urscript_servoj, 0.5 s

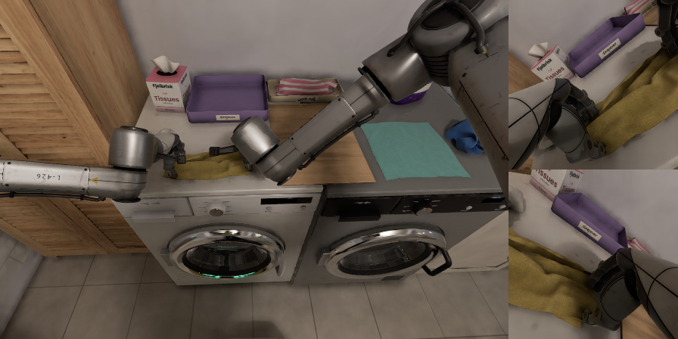R joints 99 29 -120 112 37 -62 130, 630 19 21, 9 1 -100, 100 0 9, 36, tips 14 25 134, 25 76 135, 7 77 135, -11 77 131. L joints 63 66 -90 126 20 -65 97, 608 223 21, 10 0 -100, -100 0 -10, 46, tips 14 -20 134, 25 -82 135, 6 -82 135, -11 -82 132. Torso joints 702. Base. Head 0 49. Camera 134 2 548, 66 0 -76, 0 -100 0
servoj([1.7355, 0.5105, -2.0994, 1.9467, 0.6386, -1.0825, 2.2760]) # right
rq_move(167) # right
set_thumb([0.014, 0.025, 0.134]) # right
set_index([0.025, 0.076, 0.135]) # right
set_middle([0.007, 0.077, 0.135]) # right
set_ring([-0.011, 0.077, 0.131]) # right
servoj([1.0923, 1.1603, -1.5657, 2.1972, 0.3547, -1.1368, 1.6895]) # left
rq_move(143) # left
set_thumb([0.014, -0.020, 0.134]) # left
set_index([0.025, -0.082, 0.135]) # left
set_middle([0.006, -0.082, 0.135]) # left
set_ring([-0.011, -0.082, 0.132]) # left
set_torso([0.702])
set_base([0.000, 0.000, 0.0000])
set_head([0.0002, 0.8514])

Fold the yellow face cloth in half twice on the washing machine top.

servoj([1.7266, 0.5067, -2.1002, 1.9395, 0.6334, -1.0820, 2.2759]) # right
set_index([0.025, 0.077, 0.135]) # right
servoj([1.0841, 1.1527, -1.5666, 2.1846, 0.3472, -1.1310, 1.6900]) # left
rq_move(142) # left
set_middle([0.006, -0.081, 0.135]) # left
set_ring([-0.011, -0.081, 0.132]) # left
set_base([0.000, 0.000, 0.0002])
